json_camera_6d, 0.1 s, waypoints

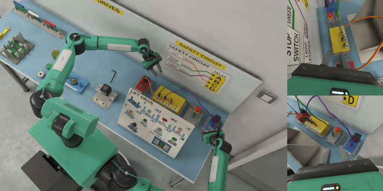R 357 191 1521, -16 -31 94, 98 -16 11, 31. L 88 -138 1627, 43 67 61, -78 62 -13, 30. Base. Camera 1637, 4 -40 -92
{"right": {"position": [0.357, 0.191, 1.521], "rotation": [-0.114, -0.937, -0.331, 0.981, -0.159, 0.112], "gripper": 0.031}, "left": {"position": [0.088, -0.138, 1.627], "rotation": [0.464, 0.421, -0.779, -0.777, 0.617, -0.129], "gripper": 0.030}, "base": [0.000, 0.000, 0.000]}

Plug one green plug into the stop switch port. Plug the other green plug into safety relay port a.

{"right": {"position": [0.374, 0.200, 1.427], "rotation": [-0.096, -0.975, -0.202, 0.988, -0.118, 0.098], "gripper": 0.031}, "left": {"position": [0.045, -0.181, 1.505], "rotation": [0.617, 0.399, -0.678, -0.710, 0.654, -0.262], "gripper": 0.030}, "base": [0.000, 0.000, -0.001]}
